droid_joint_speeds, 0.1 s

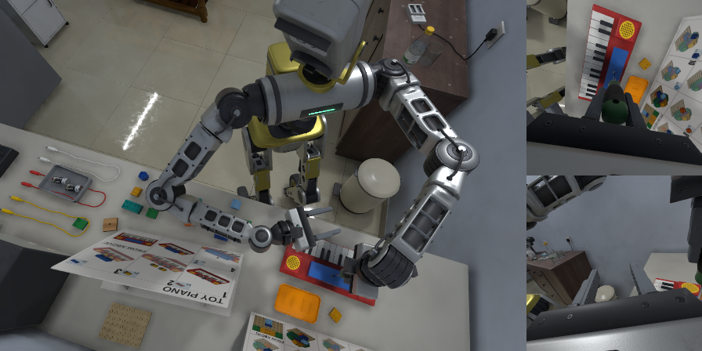R joints 39 52 -59 114 143 -37 95, 366 -20 216, 0 100 -6, 100 0 0, 54. L joints 100 2 -97 61 -78 89 118, 509 -25 221, 0 0 -100, 86 -51 0, 32. Torso joints 407. Base. Camera 478 -294 937, -37 16 -92, 27 96 6

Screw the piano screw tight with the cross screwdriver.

[0.00, 0.00, 0.00, 0.00, 0.00, 0.00, 0.00, 0.51, -0.06, 0.00, 0.10, 0.00, -0.10, 0.06, -2.08, 0.79, 0.000, 0.000, 0.000, 0.00]
